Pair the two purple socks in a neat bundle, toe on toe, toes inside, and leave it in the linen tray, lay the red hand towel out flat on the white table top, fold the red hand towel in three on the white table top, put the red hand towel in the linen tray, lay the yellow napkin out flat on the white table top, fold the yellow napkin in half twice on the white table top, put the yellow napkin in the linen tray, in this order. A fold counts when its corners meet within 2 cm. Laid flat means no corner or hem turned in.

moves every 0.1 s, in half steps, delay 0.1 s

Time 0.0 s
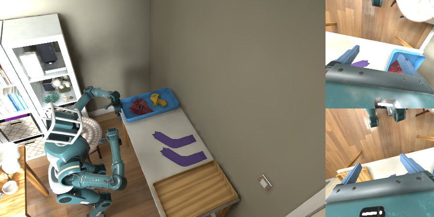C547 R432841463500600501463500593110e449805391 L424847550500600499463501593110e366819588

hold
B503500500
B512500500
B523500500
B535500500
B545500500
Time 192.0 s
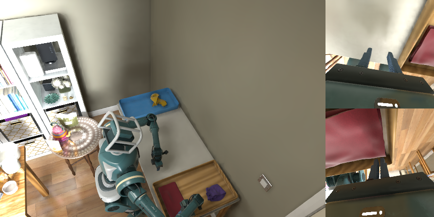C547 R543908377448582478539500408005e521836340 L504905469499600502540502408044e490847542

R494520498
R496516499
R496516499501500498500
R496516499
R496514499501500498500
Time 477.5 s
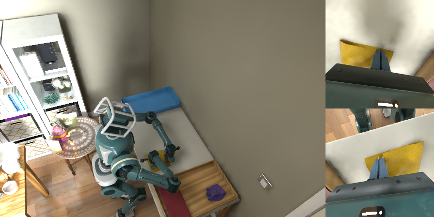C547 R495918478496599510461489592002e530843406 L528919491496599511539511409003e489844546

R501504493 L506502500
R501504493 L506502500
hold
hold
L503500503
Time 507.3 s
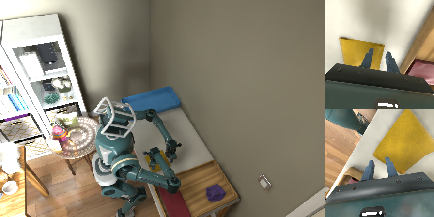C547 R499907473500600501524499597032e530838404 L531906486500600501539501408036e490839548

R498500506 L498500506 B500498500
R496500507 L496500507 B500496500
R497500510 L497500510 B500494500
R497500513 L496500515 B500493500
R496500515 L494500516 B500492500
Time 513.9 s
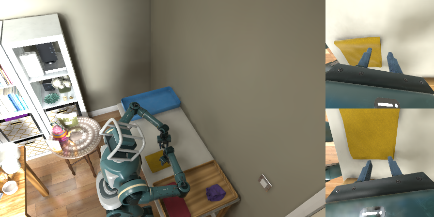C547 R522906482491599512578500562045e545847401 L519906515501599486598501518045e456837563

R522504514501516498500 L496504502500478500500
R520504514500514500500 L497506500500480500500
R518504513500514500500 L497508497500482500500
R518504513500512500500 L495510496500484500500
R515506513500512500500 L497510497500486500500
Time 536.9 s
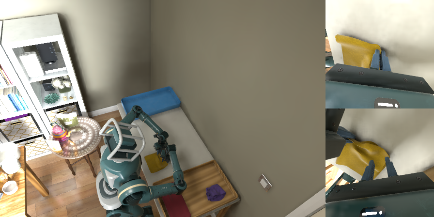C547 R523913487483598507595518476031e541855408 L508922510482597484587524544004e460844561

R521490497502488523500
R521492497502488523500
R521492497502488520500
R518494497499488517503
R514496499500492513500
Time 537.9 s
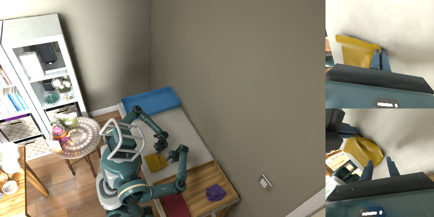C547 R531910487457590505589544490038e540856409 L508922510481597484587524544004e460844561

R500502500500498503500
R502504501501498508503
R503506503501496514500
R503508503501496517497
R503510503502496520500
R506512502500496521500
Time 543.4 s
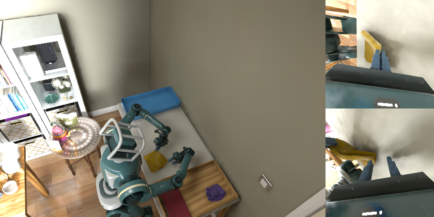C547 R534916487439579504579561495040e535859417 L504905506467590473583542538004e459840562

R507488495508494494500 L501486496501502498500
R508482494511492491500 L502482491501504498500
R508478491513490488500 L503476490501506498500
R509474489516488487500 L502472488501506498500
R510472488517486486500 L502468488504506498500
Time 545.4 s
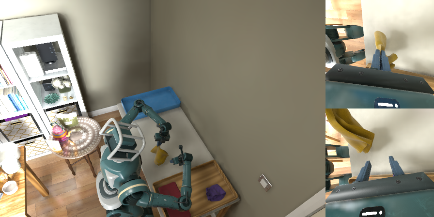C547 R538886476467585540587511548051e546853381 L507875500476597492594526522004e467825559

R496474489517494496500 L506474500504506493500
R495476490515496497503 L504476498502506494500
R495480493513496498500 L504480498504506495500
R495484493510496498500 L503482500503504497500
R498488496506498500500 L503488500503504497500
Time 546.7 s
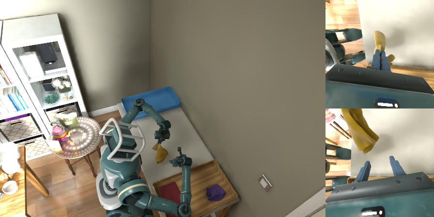C547 R536878473468579552585499553054e545853371 L508867500481598497597519517004e468820557

R497500503506490505500 L500500500498506499500
R496498505509486505500 L500500500500510500500
R493498505510484506505 L501500498500512500500
R492500504512482510500 L501500498500514500500
R493500505514482512500 L500500500500514500500
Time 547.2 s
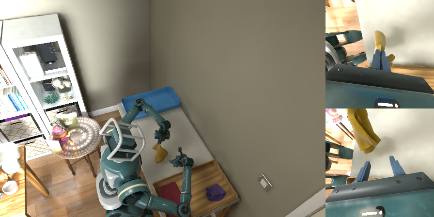C547 R535878474460575554580499561057e544855372 L508867499482598498598519511004e468820557

R495498506514480512497 L500500500500516500500
R492498506512478513500 L500500500500518500500
R490498505514476514500 L500500500500518500500
R492498506514476517500 L500500500500518500500
R492498506513476516500 L500500500500518500500
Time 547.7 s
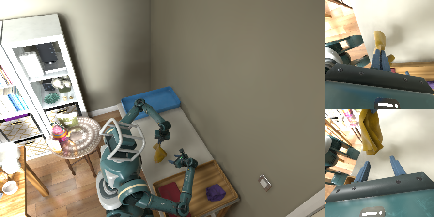C547 R533877475442562553566499575056e543860376 L508867500481598501598519496004e469821557

R492498506513476516500 L500500500500518500500
R490498505511476517505 L500498500500518500500
R490498505509476518503 L500498500500518500500
R492500506507478516500 L500500500500516500500e501490498
R492500506508480515500 L500502500500516500500
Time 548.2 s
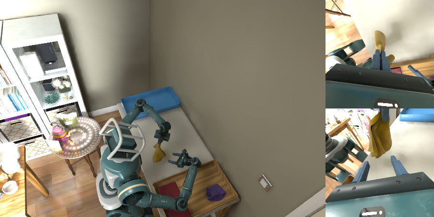C547 R531877477422546543548499588060e541864385 L508867500482598504596519480004e471821556

R492500506507482514500 L500500500500514500500e498484499
R493498505505484512500 L500500500500512500500
R495498503504486511500 L500498500500510500500
R497498503504490508500 L500500500500510500500
R497500503502494504500
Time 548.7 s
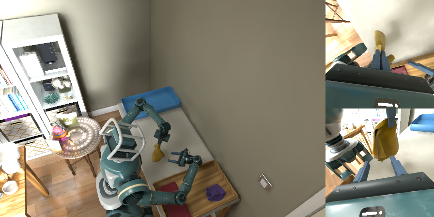C547 R529876478411533532534499594059e540865395 L508867500482598506593519469004e471818556

hold
hold
hold
R497500500497500500505
R496500502494502500500
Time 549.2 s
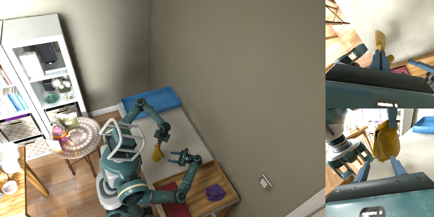C547 R529876479410531530531499595059e540864397 L508867500482598507592519466004e471818555

R490500502492504501500
R486502504487504502503
R482502506485506503500
R479500509483506504503
R478502508484506507500
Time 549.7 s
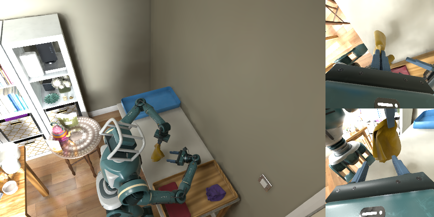C547 R526877480410533530534508594067e540865396 L508867500482598507592519467004e471818555

R478502508486506507500
R478502508490504505500
R481502507493502505500
R479504509
R478506508499502502504
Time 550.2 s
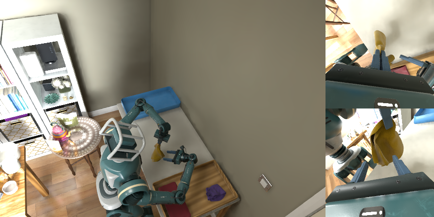C547 R520877482410532530537520591070e539866396 L508867500482598507592519467004e471818555

R475508508
R475508508500500500500
R475508508
R478508508
R482506506
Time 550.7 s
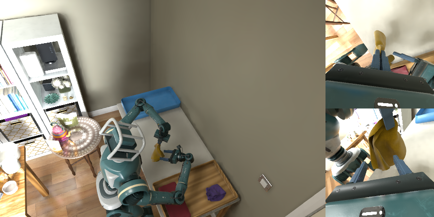C547 R514879484410531530538521590074e537869396 L508867500482598507592519467004e471818555

R489504504
R496504502500500500503
hold
R500500500500500500496
hold
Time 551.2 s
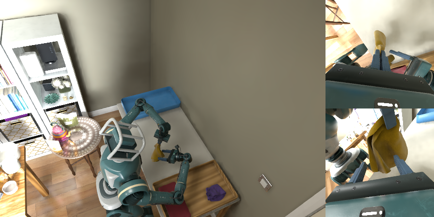C547 R511880485410531530537521590077e537870396 L508867500482598507592519467004e471818555

hold
hold
hold
R500500500500500500488
hold
hold
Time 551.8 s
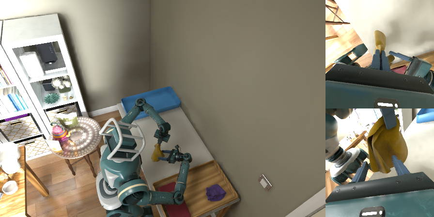C547 R511880485410531530537521590063e537870396 L508867500482598507592519467004e471818555

hold
R500500500500500500488
hold
hold
hold
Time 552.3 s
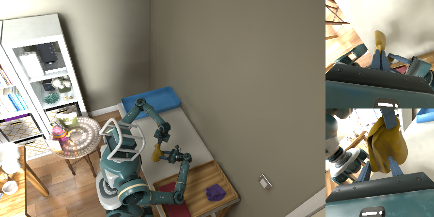C547 R511880485410531530537521590048e537870396 L508867500482598507592519467004e471818555

R500500500500500500489
hold
hold
hold
R500500500500500500490
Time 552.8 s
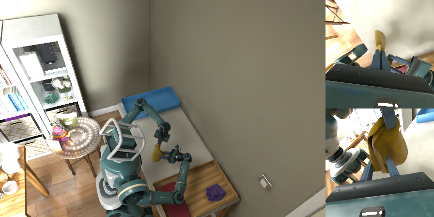C547 R511880485410531530537521590037e537870396 L508867500482598507592519467004e471818555

hold
hold
hold
R500500500500500500493
hold
hold
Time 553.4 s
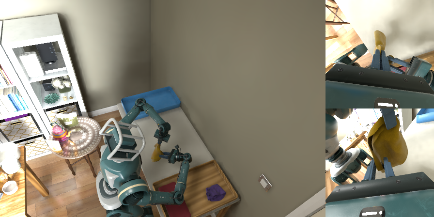C547 R511880485410531530537521590020e537870396 L508867500482598507592519467004e471818555

hold
hold
hold
R500500500500500500494
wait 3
R500500500500500500496
hold
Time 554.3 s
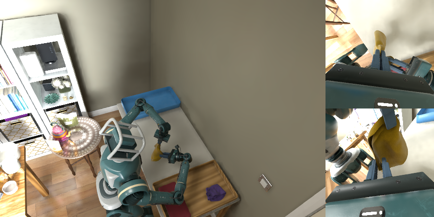C547 R511880485410531530537521590014e537870396 L508867500482598507592519467004e471818555

R500500500500500500497
hold
R500500500500500500505
hold
hold
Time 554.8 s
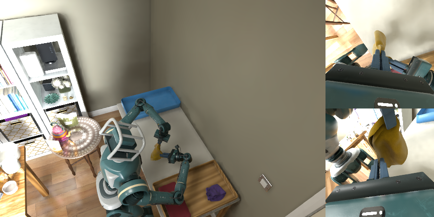C547 R511880485410531530537521590004e537870396 L508867500482598507592519467004e471818555

hold
R500500500500500500497
hold
hold
R500500500500500500504
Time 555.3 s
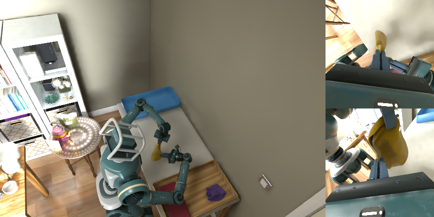C547 R511880485410531530537521590003e537870396 L508867500482598507592519467004e471818555

R500500500500500500495
hold
hold
hold
hold
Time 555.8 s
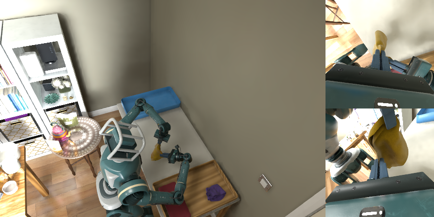C547 R511880485410531530537521590003e537870396 L508867500482598507592519467004e471818555

hold
hold
hold
hold
hold
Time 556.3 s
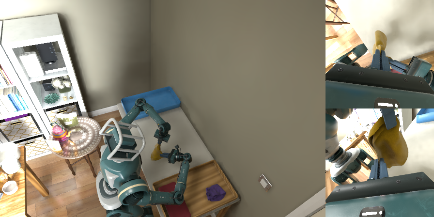C547 R511880485410531530537521590003e537870396 L508867500482598507592519467004e471818555

hold
hold
hold
hold
hold
R504498495498502496500 L500500500500498500500
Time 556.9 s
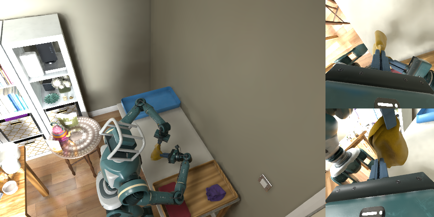C547 R511880485410531530538521590003e537870396 L508867500482598507592519467004e471818555

R506498492495504493500 L501500498497496500500
R509496489492506491500 L503500497497492500500
R510496488491508489500 L505502497496490502500e498496499
R513494488489510488500 L505502497496486502500
R514494486488510487500 L505502497496484502500
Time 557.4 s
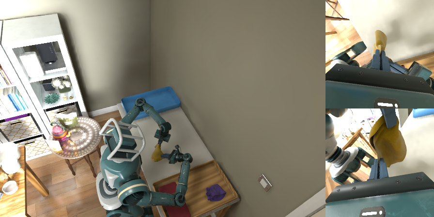C547 R513880482414540533544523587003e539868392 L509868499481598503594519472004e471818556

R516492484488510487500 L508502496494482500500
R514494483486510486500 L508504496493480502500
R516494484484512484500 L510502495493480502500
R517492483483512483500 L508502494493480502500
R517490483483514483500 L508502494493480502500
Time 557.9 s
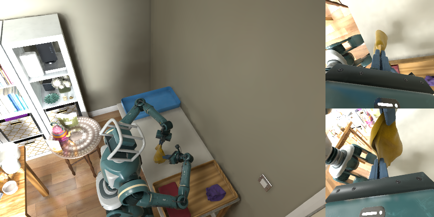C547 R517878478424555535556527579003e542863386 L511868498480598495597519488004e470819556

R517490483483514483500 L508504496494482500500
R514490483483512483500 L508504496497484500500
R517488483483514480500 L510502495497484500500
R517488483483514480500 L508502494496486502500
R516488484483514483500 L508504494497488500500
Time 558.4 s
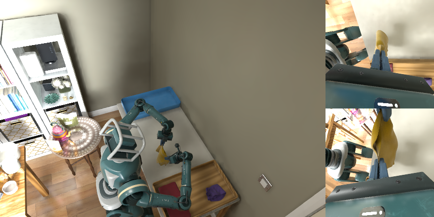C547 R522875474439572534570528566003e546854382 L513869496480597488598520503004e470820556

R516490487483514483500 L510504495497488500500
R516490487481512482500 L510504495497488500500
R516488487483512483500 L511504493499488502500
R515488489483512483500 L511504493499488502500
R513488488484512484500 L511504493500488500500
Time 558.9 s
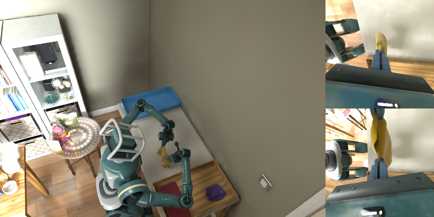C547 R526872470455585528581526553003e548845381 L516870494481597483597521514004e470821556

R513488490486512483500 L510504495500490500500
R512488492486510486500 L510504498500490500500
R511488493486510486500 L508504496499490502500
R510490495488510487500 L507504498499492502500
R508490494489508488500 L507504498500494500500
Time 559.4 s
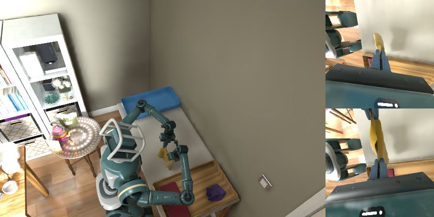C547 R529869468470593520589520541003e549837383 L519871493483596479595522522004e472821555

R508492494492506491500
R507494495492506494500 L502504501502498501500
R503496497495504496500
hold
R501498498
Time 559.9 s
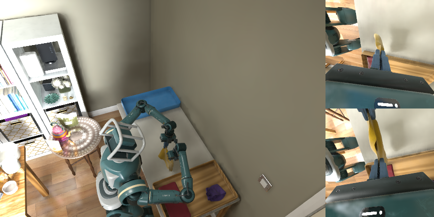C547 R530868468477596515592516535003e549833385 L520871492484596478594522525004e472822555

hold
hold
hold
hold
hold
hold
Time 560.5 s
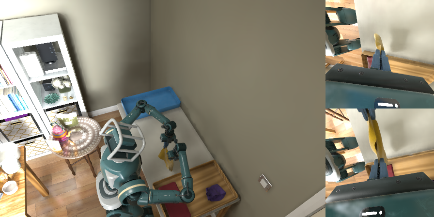C547 R531868468477596515592516535003e549833385 L520871492484596478594522525004e472822555

hold
hold
R504500495502500501500 L501502498
R504500493504500501500 L505500494500500500500
R506500490504498501500 L510500488
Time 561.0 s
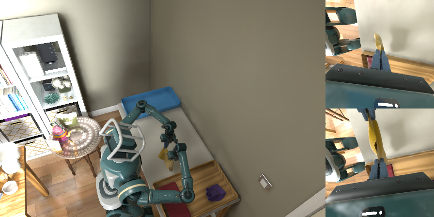C547 R531868467477596516592516535003e549833385 L520871491484596478594522525004e473822555

R509498486504498501500 L511500483500500500500
R510498482 L515502479
R512500479 L518502476498500499500
R516500475500502500500e498496472 L520500470
R519500469 L523498467
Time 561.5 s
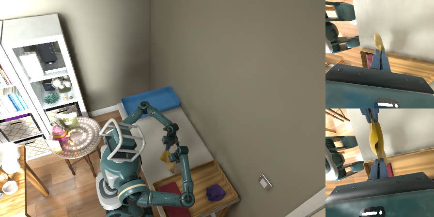C547 R534868463476595518592516537003e549834379 L524871486484596478594522525004e477822551

R521502463 L525500461
R524504460499502502500 L526504459498502499500
R526500457 L529500456
R526500454500502500500 L529500454
R526502451 L528500451500502500500
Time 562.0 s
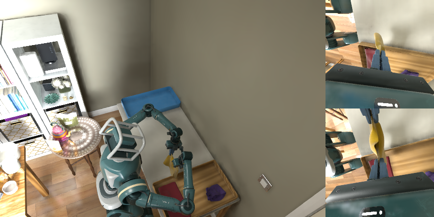C547 R540868452476595518592516535003e548834369 L531871476484596477595521524004e486821544

R527502449500502500500 L530502452
R528502451500504500500 L530502455498502499500
R528502451 L530502455
R529502454500502500500 L529502456500502497500
R527504455500502500500 L528504458
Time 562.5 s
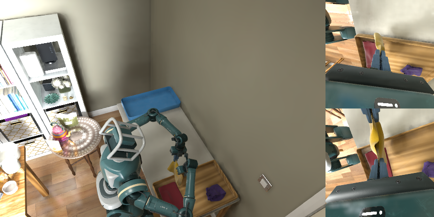C547 R547868439477595520593516533003e544835357 L539872463484596477595521522004e495821533

R524504460498504499500 L527504462
R521502463 L524504465
R519502469500502500500 L520502473500502500500
R516504475 L517502477
R513506482500502500500 L514504483
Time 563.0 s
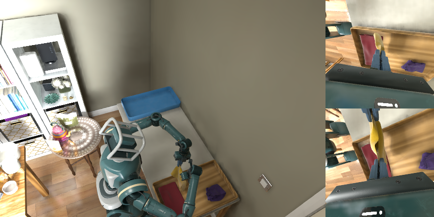C547 R553869429477595520594516531003e541835349 L545873454484596477596521520004e501821522

R513504488 L513504490500500497500
R511506493500502500500 L511506496
R508510496500504500500 L510508498
R506516500 L508514499500502500500
R506520500 L508518499
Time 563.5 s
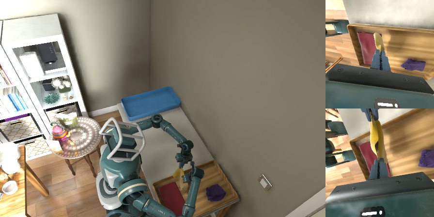C547 R556871427477595520594516529003e540836347 L548874452485596477596520520004e502822518

R506524500 L508522499
R504526498500502500500 L508526499501500498500
R504528498 L507528501
R504528498500502500500 L507528501
R504526501500502500500 L506528502
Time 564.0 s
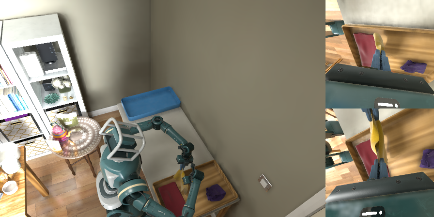C547 R557878427478595521595516528003e539838346 L550881452485596478596519519004e503825517

R504524501 L504526501501502498500
R503522500500502500500 L504522501
R503520500 L504518501
R503514500 L503514500
R500508500 L502510501
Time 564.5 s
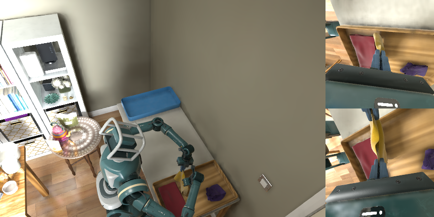C547 R558884427478595521595516527003e539841346 L552887452486597478597518519004e504828516

R500504500
hold
hold
hold
hold
